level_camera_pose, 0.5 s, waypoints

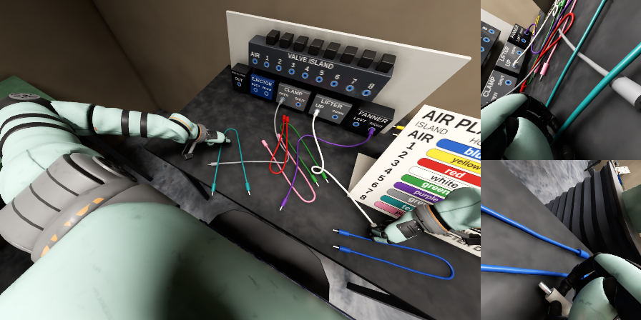R 367 524 55, -5 96 26, -86 9 -50, 2, tips 15 29 90, 16 48 92, 5 38 53. L -105 534 371, 1 96 27, -98 6 -17, 9, tips 14 -24 90, 15 -55 91, 5 -36 62. Base. Head 30 56. Camera 535, -4 87 49, 100 5 0
R592631264495596526414509450002t500500500i500500500m500500500 L474634343501596527402506483009t500500500i500500500m500500500 B500500500 E500500

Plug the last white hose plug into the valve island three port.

R592631264495596526414509450000t503517489i503485491 L479625343499596528403505477014t500504500i500497500
